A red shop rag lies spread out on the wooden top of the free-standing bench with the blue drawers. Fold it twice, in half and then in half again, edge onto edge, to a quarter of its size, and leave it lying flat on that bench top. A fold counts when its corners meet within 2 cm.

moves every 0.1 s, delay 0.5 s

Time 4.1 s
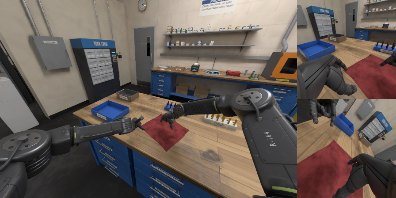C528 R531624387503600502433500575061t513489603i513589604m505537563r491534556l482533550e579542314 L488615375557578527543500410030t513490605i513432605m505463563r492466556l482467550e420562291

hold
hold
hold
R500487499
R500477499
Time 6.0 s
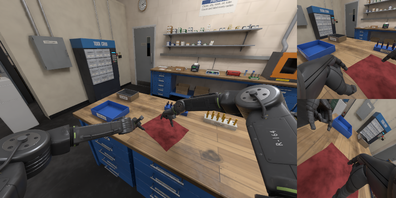C528 R532617387503600503434500575061t513489603i513589604m505537563r491534556l482533550e580539312 L488615375557578527543500410030t513490605i513432605m505463563r492466556l482467550e420562291

R548463488509504496500
R550463483509504497500
R550464477509504498500
R546468471508503500500
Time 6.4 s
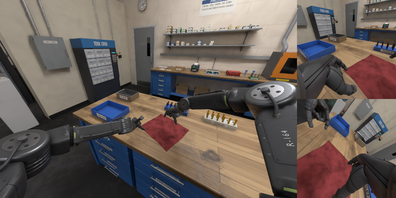C528 R540610387506600508435498576061t513489603i513589604m505537563r491534556l482533550e586534308 L488615375557578527543500410030t513490605i513432605m505463563r492466556l482467550e420562291

R539473466508502502500
R528479462508500505500
R514484460509498507500e539519453
R500489460509496510500e537529457
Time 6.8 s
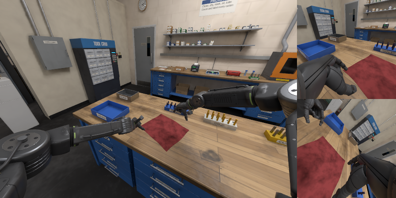C528 R556599384509598518438492578061t513489603i513589604m505537563r491534556l482533550e596528296 L488615375557578527543500410030t513490605i513432605m505463563r492466556l482467550e420562291

R495495466508497511500e534541464
R504506480505501512500e530554473
R519523499500507513500e524571487
R524542514493511513500e515582504
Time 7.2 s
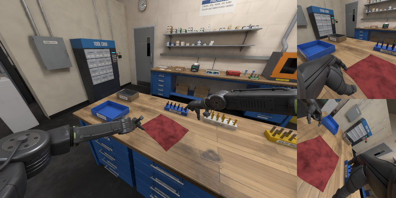C528 R567591373505596527440481578061t513489603i513589604m505537563r491534556l482533550e609529280 L488615375557578527543500410030t513490605i513432605m505463563r492466556l482467550e420562291

R514555523488510512500e503586520
R493561527485506509500e489580535
R470558528484501505500e477568545
R451549527485496501500e467553553
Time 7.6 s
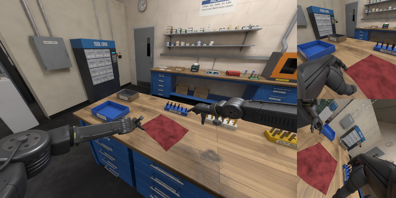C527 R568592367493594534444468576061t513489603i513589604m505537563r491534556l482533550e620543270 L488615375557578527543500410030t513490605i513432605m505463563r492466556l482467550e420562291

R438537526487492497500e460538557
R433526524490490494500e456524557 L499499498
R434515521492489492500e455512553
R439506518494489490500e455502549
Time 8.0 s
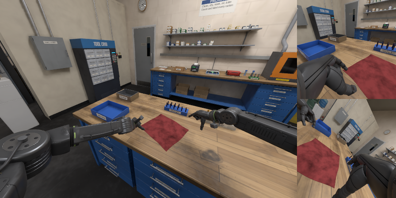C528 R569610374484596521454474585061t513489603i513589604m505537563r491534556l482533550e618569277 L488615375556578527543500410030t513490605i513432605m505463563r492466556l482467550e420562291

R446498515496490489500e458496542
R455494512498492489500e463492535
R464491510500493490500e469491527
R474491507501495492500e476492520
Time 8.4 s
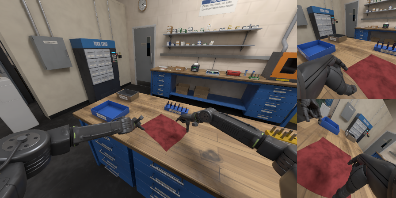C528 R550621381486599507445487582061t513489603i513589604m505537563r491534556l482533550e606579294 L488615375557578527543500410030t513490605i513432605m505463563r492466556l482467550e420562291

R483493504501497494500e483492514
R490496501e489495509
Re493499505
hold
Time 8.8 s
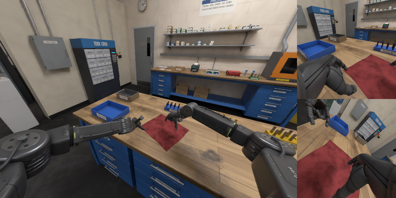C528 R535620386498600502436497577061t513489603i513589604m505537563r491534556l482533550e594577306 L488615375557578527543500410030t513490605i513432605m505463563r492466556l482467550e420562291

hold
hold
hold
R500513499
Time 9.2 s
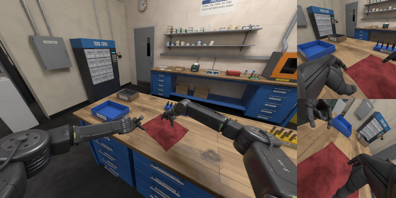C528 R531619387503600502434500575061t513489603i513589604m505537563r491534556l482533550e591575309 L488615375557578527543500410030t513490605i513432605m505463563r492466556l482467550e420562291

R500527499500499500500
R500539499
R499542498
R499540498
R499534498
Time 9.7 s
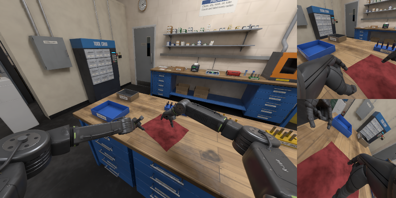C528 R531620388503600502434500575061t513489603i513589604m505537563r491534556l482533550e590576309 L488616375557578527543500410030t513490605i513432605m505463563r492466556l482467550e420562291

R500522498
hold
hold
hold
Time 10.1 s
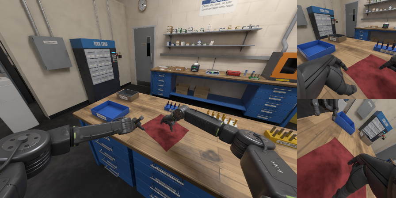C528 R531633387503600502433500574061t513489603i513589604m505537563r491534556l482533550e589581309 L488616375557578527543500410030t513490605i513432605m505463563r492466556l482467550e420562291

hold
R504502493500502501500
R508502486501504501500
R512502480501506501500
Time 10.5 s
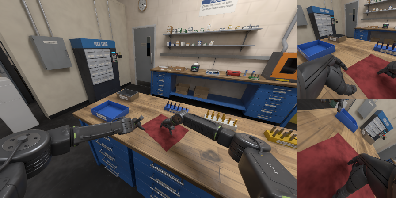C528 R531638388503600503433500574061t512489603i513589604m505537563r491534556l482533550e588583309 L488615375557578527543500410030t513490605i513432605m505463563r492466556l482467550e420562291

R515501477501508501500
R516501475500509501500t502500500e523495484
R517502474500510500500e523494483
R518502472500511500500e524493481
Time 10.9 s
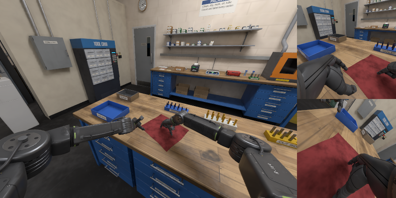C528 R532638386502600503434499575061t512490603i513589604m505537563r491534556l482533550e590583308 L488616375557578527543500410030t513490605i513432605m505463563r492466556l482467550e420562291

R519502470500512500500t502500500
R520501468500513501500t502500500
R520501469500512501500
R515501477500509501500
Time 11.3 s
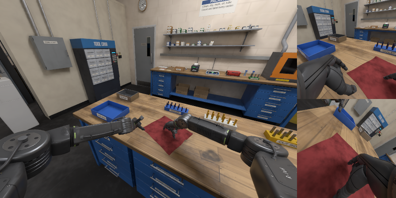C527 R537638380502600503442499581061t512489603i513589604m505537563r491534556l482533550e597581303 L488615375557578527543500410030t513490605i513432605m505463563r492466556l482467550e420562291

R509501486
Rt502501500
R501501497500501500500
hold
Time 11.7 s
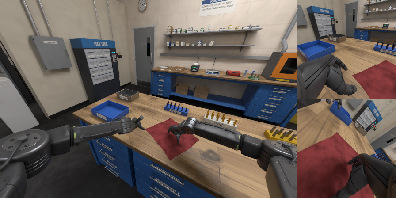C527 R543638371502600503453499588061t513489603i513589604m505537563r491534556l482533550e605579296 L488615375557578527543500410030t513490605i513432605m505463563r492466556l482467550e420562291

R500501498
hold
Rt502501500
R500492499t502502500
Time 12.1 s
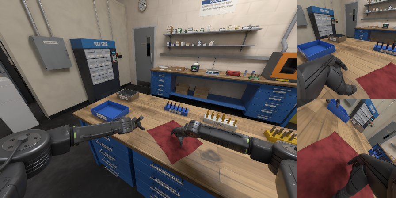C527 R545638367502600502457499590061t513490603i513589604m505537563r491534556l482533550e607578294 L488615375557578527543500410030t513490605i513432605m505463563r492466556l482467550e420562291

R499480500500500499500
R500471505500500498500t501503500 L501500500
R501467511t499499501 L503502501
R504474520501500497500t498498501 L507505504
R506484529501500497500t498498500 L511508507
R509492536502500496500t499499500 L514511510500500499500
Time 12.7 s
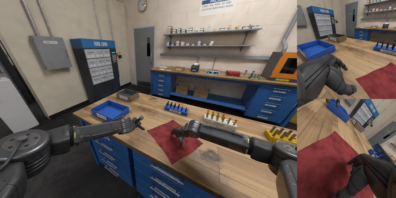C528 R545636367503600502457499590059t515491603i513589604m505537563r491534556l482533550e607578293 L488615375557578527543500410030t513490605i513432605m505463563r492466556l482467550e420562291

R510497541502500496500 L516512511
R511498544502500496500 L517513512
R512499546502500496500 L517512512
R513500548503500496500e470501525 L518513513
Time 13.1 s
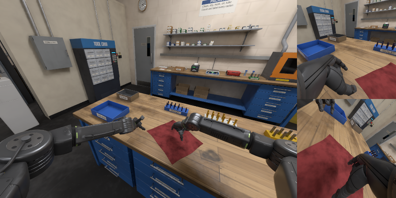C527 R546628373505600502457500590060t513490603i513589604m505537563r491534556l482533550e606576296 L490617376557578527543500410030t513490605i513432605m505463563r492466556l482467550e423563292

R513500550503500496500 L519514514e534520503
R514500553503501495500 L520515514e537526502
R514499554503501495500 L520516515e540528498
R511499542 L515513511e533522497
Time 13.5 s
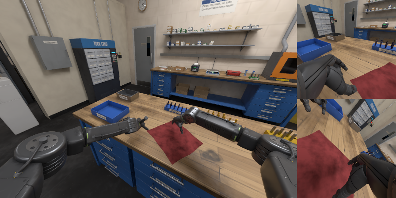C528 R550627387509600503457501590061t513489603i513589604m505537563r491534556l482533550e599577302 L495621380557578526542499409030t513490605i513432605m505463563r492466556l482467550e430567293

R506499524
R503499509502500498500
hold
hold
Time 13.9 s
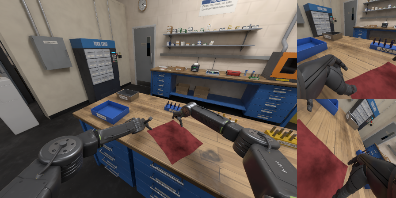C528 R555628404513599505457501590061t513489603i513589604m505537563r491534556l482533550e587577311 L502626385557578526542499409030t513490605i513432605m505463563r492466556l482467550e441574294

hold
hold
hold
R499499498
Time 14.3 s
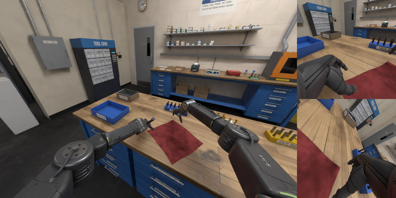C528 R556628410515599507457501590061t513489603i513589604m505537563r491534556l482533550e580577315 L504628387557578526543499409030t513490605i513432605m505463563r492466556l482467550e446577294

L500499496
hold
L499499497
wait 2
R497501498500499500500t500501501i500499501 L499501497
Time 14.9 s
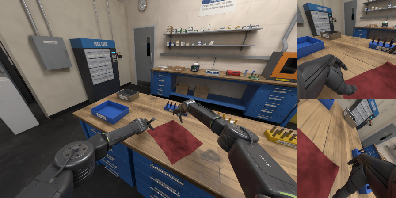C528 R557628410516599507457500590061t513489603i513589604m505537563r491534556l482533550e580577315 L504628387557578527543500410030t513490605i513432605m505463563r492466556l482467550e446577294

R495503499500498500500t500507501i500493501 L499503496500499500500
R493505499t500512501i500489501 L499506495500498500500e502510498
R492506499500497500500t500512501i500488500 L499507495e502512497
R492507499500497500500i500492499 L498507496500498499500e502513497
R493507499500497500500t500504499i500492500 L498507496500498499500e502512497
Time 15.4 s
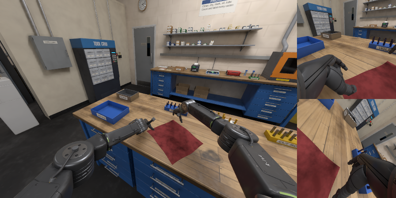C528 R556628410516599507457500590061t513489603i513589604m505537563r491534556l482533550e580577315 L504628387557578527543500410030t513490605i513432605m505463563r492466556l482467550e445577294

R493507500500497499500t500504498 L498507496500498500500e503511497
R493507500500497499500t500499500i500498500 L498507495500498500500e502511497
R493507500500497500500t501511500i501487499m500500498r500500499l500500499 L498507496500498500500
R493507499500497500500t500502500i500499500m501500500r500501500l500501500 L498508496500498500500
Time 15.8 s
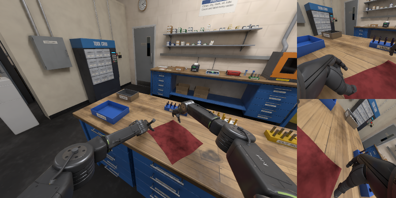C528 R554630411515599507454500589040t513503606i513574605m505537563r491534556l482533550e578578315 L504630386557578527544499410030t513490605i513432605m505463563r492466556l482467550e445580293

R495508499t500502500r500501500l500500501 L499508496
R496509498t499500500m500500501r500500501l500500501 L499509497
R498510498 L499510497
R498510498 L499511498
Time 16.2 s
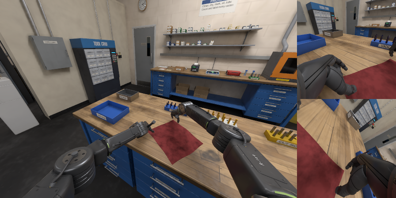C528 R552633411515599508451501587033t513506605i513567606m505537562r491534555l482533550e575579316 L504633386556578529546499411030t513490605i513432605m505463563r492466556l482467550e445583292

R499507498 L500508497
Rr500500499
L500504498i499500500
Lt498501500i498501500
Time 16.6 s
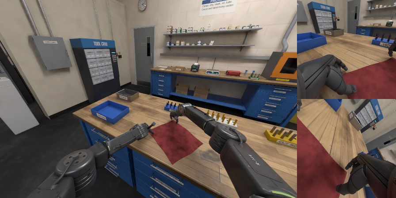C528 R551636412515599508450501586030t513509605i513568606m505537563r492534556l482533551e573581317 L503636385556577529547499412030t513490605i513432605m505463563r492466556l482467550e446585292

Rt502500500
Rt502500499 Lt497501500i497501500
Rt502503500i500497500 Lt498498500i498502500
R500502498t501505500i500495500 L500502499t498496500i498504500
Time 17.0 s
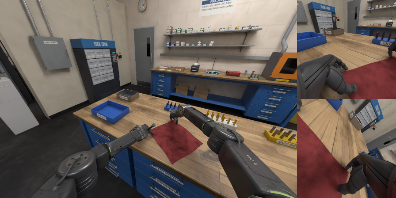C527 R551637412515598508450501586030t511510605i512569606m505537563r492534555l482533551e572581318 L503637386556577530547500412029t515489605i514431606m505463563r492466556l482467550e447586292

R500501497 L501501498
R501500497t501505500i501495500 L501501497t498496500
R501501496t501505500i501494500 L501501496t498496500
R501501496i500494500 L501501496t498496500
R501501495t501504500i500494500 L501501496t499495500i500499500
R502501495t501504500i500493500 L501501496
Rt500504500i500493500 L501501496t499495499
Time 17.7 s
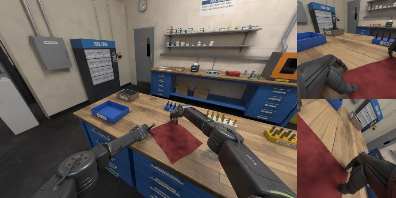C527 R551637412515598508450501586026t512513604i512566606m505537563r492534555l482533551e572581317 L504637386556577530547500412027t514487605i514431606m505463563r492466556l482467550e447586292

R502501496t500504500i500492499 L501501496t499495499i500499499
R501501496t501504500i501492499 L501501496i499499500
R501501495t500504500i501492500 L501501496t499497500
R501501496t501504500 L501501496i499500500
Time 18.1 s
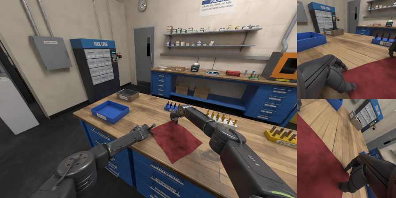C527 R552637411515599508450501586020t512517604i512562606m505537563r492534555l482533551e574582316 L504637385556577530547500412024t514483605i513430606m505463563r492466556l482467550e446586292

R501501496t501504500i501495500 L501501496t499498500i500499500
R502501496t500505500i501492499 L501501496t499497500
Rt500505500i501492499 Li499500500
Rt500505500i501493499 Li499500500
